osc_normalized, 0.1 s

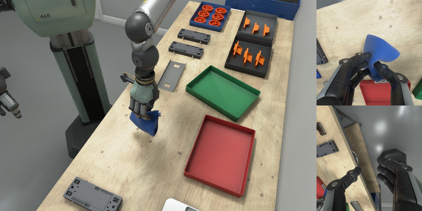R 477 -221 204, 13 9 -99, -83 -53 -16, 38, tips 0 -29 145, 23 27 146, 0 27 147, -23 27 147. L 592 183 139, 5 -8 -100, -50 86 -10, 13, tips 0 20 145, 23 -5 147, 0 -11 147, -23 -2 147. Camera 1077 46 775, -60 23 -77, 37 93 0

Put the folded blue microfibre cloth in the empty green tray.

[0.000, 0.000, 0.000, 0.000, 0.000, 0.000, 0.39, 0.000, 0.000, 0.000, 0.000, 0.000, 0.000, 0.000, 0.000, 0.000, 0.000, 0.000, 0.000, -0.009, 0.063, 0.000, 0.017, 0.009, -0.001, 1.00, 0.000, 0.000, 0.000, 0.000, 0.000, 0.000, 0.000, 0.000, 0.000, 0.000, 0.000, 0.000]
